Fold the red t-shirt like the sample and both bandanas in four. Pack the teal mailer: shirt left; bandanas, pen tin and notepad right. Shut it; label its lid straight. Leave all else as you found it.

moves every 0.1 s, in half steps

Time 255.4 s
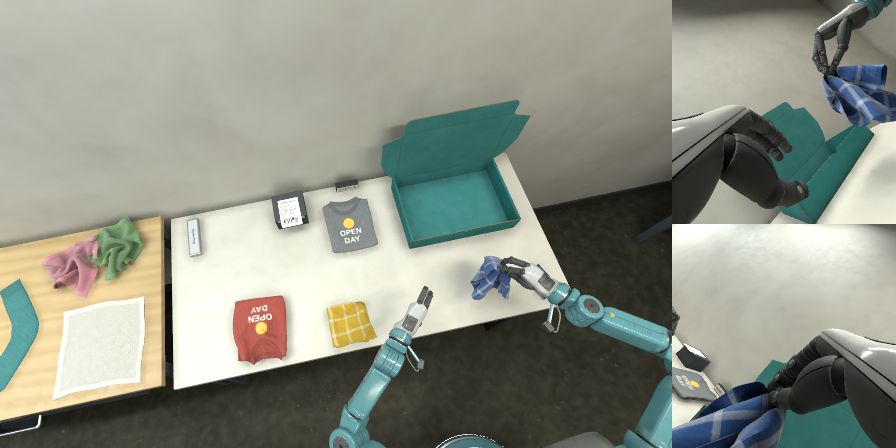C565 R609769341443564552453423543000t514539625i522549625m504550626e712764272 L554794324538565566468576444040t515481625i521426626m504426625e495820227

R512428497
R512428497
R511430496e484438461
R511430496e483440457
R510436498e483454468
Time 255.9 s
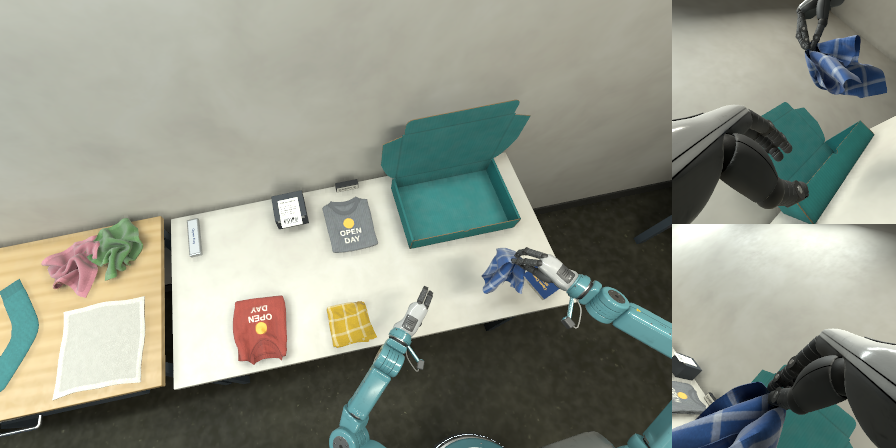C565 R612751340444565552452424544000t514539625i522549625m504550626e707745261 L554794324538565566468576444040t515481625i521426626m504426625e495820227

R508440499
R506452500
R509464501e507522517
R506472498e503518514
Re503510507
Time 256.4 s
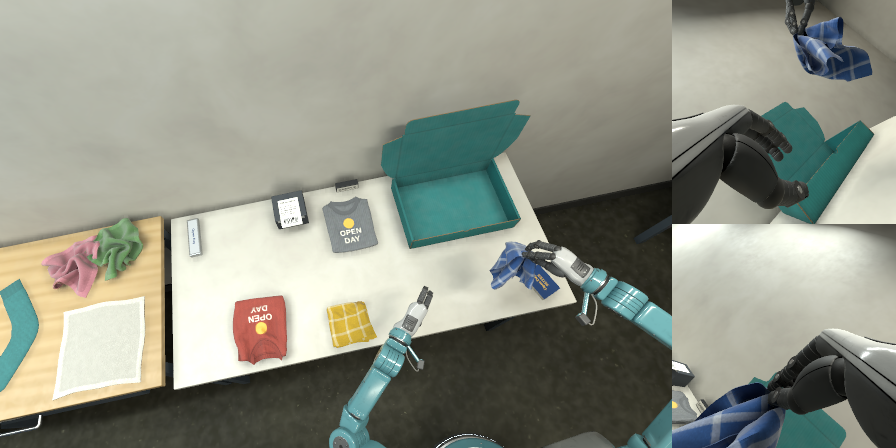C565 R614738340444565552452424544000t514539625i522549625m504550626e707747263 L554794324538565566468576444040t515481625i521426626m504426625e495820227

hold
hold
R500500500
hold
hold
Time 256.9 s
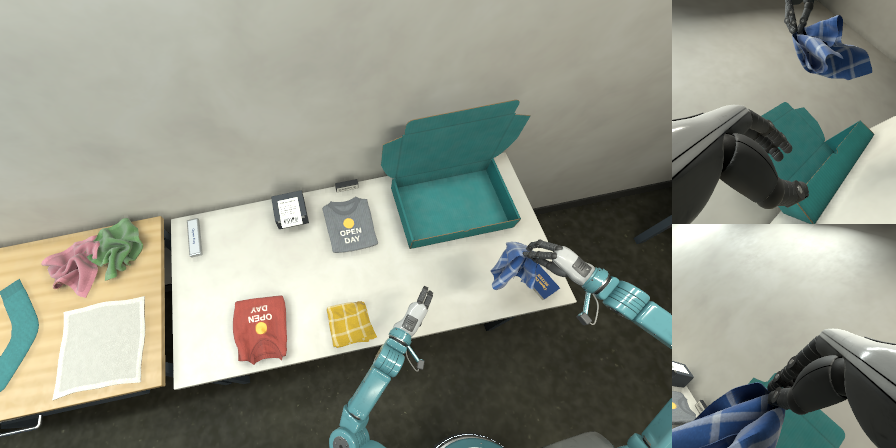C565 R614738340444565552452424544000t514539625i522549625m504550626e708747263 L554794324538565566468576444040t515481625i521426626m504426625e495820227

hold
hold
hold
hold
hold
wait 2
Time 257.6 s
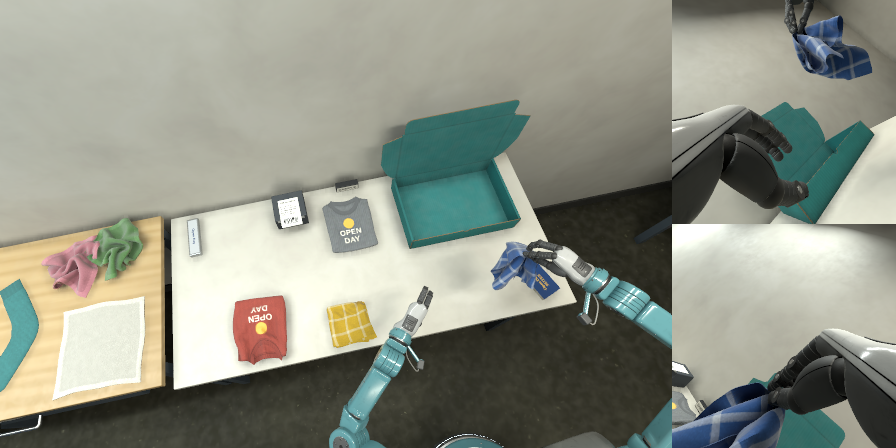C565 R614738340444565552452424544000t514539625i522549625m504550626e708747263 L554794324538565566468576444040t515481625i521426626m504426625e495820227

hold
hold
hold
R496496500 L504498499506498504500t500499500i500501500m500501500
R488490498500502500500e490496502 L508494499509494507500
R483482496500504500500e484494504 L514490497513492512500
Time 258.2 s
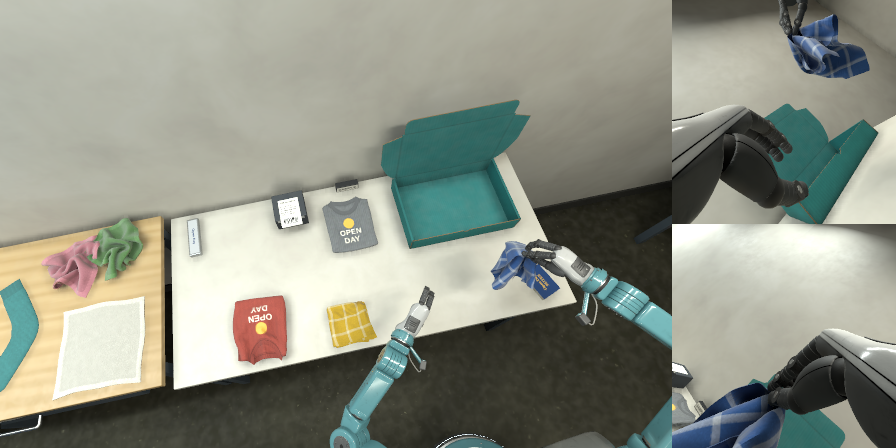C565 R612737339444565552453424544000t514539625i522549625m504550626e707747263 L555793324534563570467578447039t515480625i521426626m504427625e495821227

R481476495500506500500e483494505 L518486497518490517500
R478474494e480496508 L520484496521488520500
R478476494501504502500e480496508 L523484497521488520500
R479476496501506502500e478498511 L523486497521488520500
R479476496502506499500e477498512 L525488497521486520500
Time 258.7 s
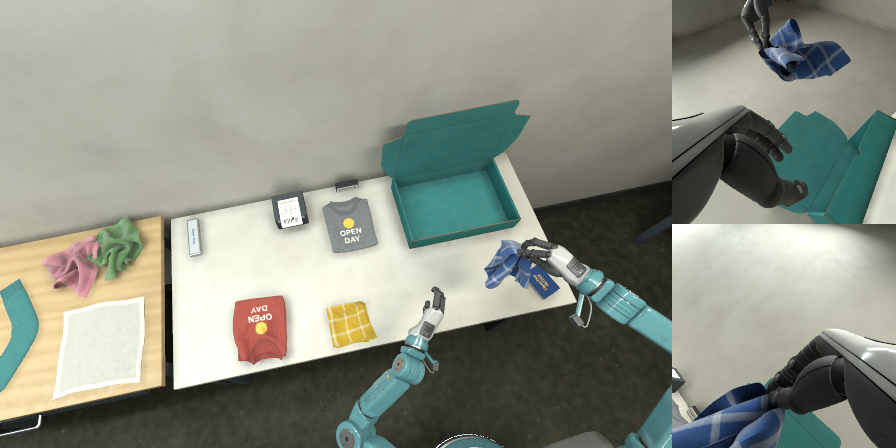C565 R607730338447564555455423546000t514539625i522549625m504550626e701746265 L559789323515553584458580457038t515480625i521426626m504427625e500825231

R478476494500506500500e476498510 L525488497521486520500
R481478495500506500500e476498510 L525488498521488520500
R481480495e477496507 L525490498521488520500
R483480494500504500500e478494505 L527490498523488519500
R483480494500506500500e477494503 L527490498523488519500
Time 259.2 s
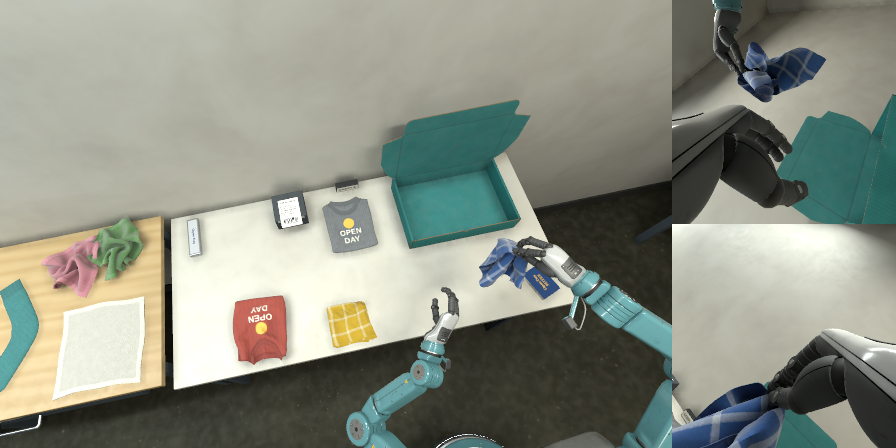C565 R602724336449565557457424548000t514539625i522549625m504550626e695745267 L566785323497536593448579468038t515480625i521426626m504427625e507830236

R483482496e478496505 L528492500521486520500
R484482498502504499500e478496505 L528494500521486520500
R486482497e480496504 L530494499521488520500
R485484495501502502500e480496504 L532496498521488520500
R486486497500504500500e480500504 L532498500521488520500
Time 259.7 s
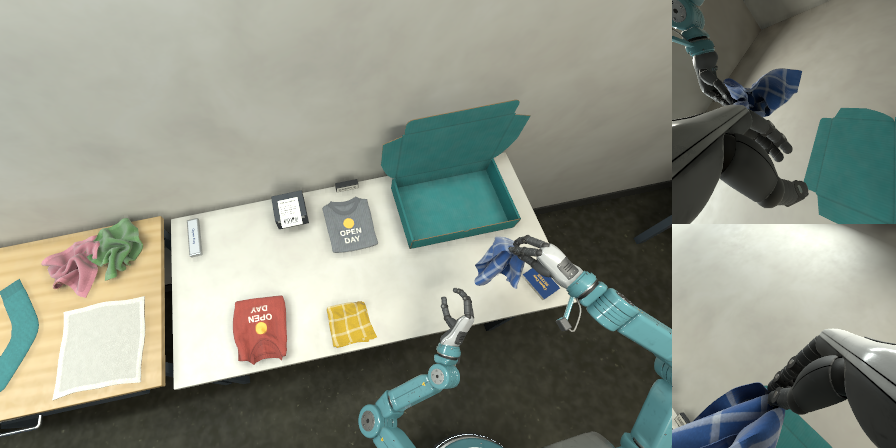C565 R598720336451564559459423549000t514539625i522549625m504550626e689744268 L573783323480515597437574476038t515480625i521426626m504427625e517836240

R486484497500504500500e478500505 L533498502522488521500
R486484497e477496503 L532496500521488520500
R487484494500502500500e479496502 L534496499521488520500
R488486496500504500500e479498502 L535498501523486519500
R488488496e480500504 L533498502523486519500
